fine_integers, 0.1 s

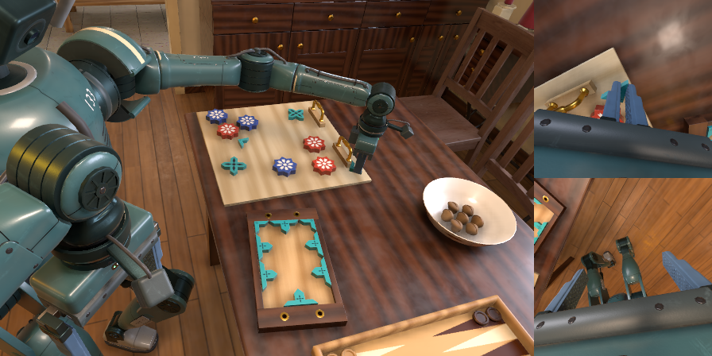R 310 -201 290, 0 0 -100, -18 -98 0, 110. L 595 427 61, 0 0 -100, -13 -99 0, 9. Base. Camera 495 -372 701, -13 72 -68, 97 25 8
31025,-20124,28968,-31267,2844,-20,11000,59535,42700,6095,-31307,1990,21,900,0,0,0

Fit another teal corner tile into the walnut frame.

31017,-20138,28977,-31267,2844,-25,11000,58296,38245,7395,-31348,1170,23,660,-6,3,1
